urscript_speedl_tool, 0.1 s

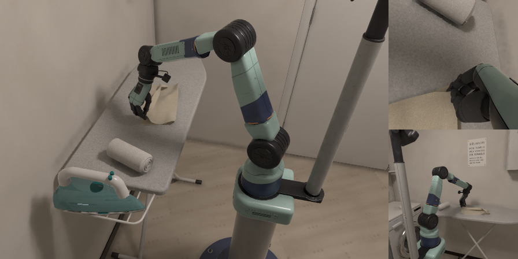R -164 839 1083, 20 96 20, -67 28 -68, 0, tips 20 64 111, 23 68 128, 4 60 127, -13 57 121, -28 58 110. Camera 1762, 2 65 76, 100 -3 0

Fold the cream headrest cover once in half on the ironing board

speedl(in_tool([-0.003, 0.019, 0.022, 0.00, 0.00, 0.00]), a=5)
rq_move(255)
set_thumb([0.000, 0.000, 0.000])
set_index([0.000, 0.000, 0.000])
set_middle([0.000, 0.000, 0.000])
set_ring([0.000, 0.000, 0.000])
set_little([0.000, 0.000, 0.000])
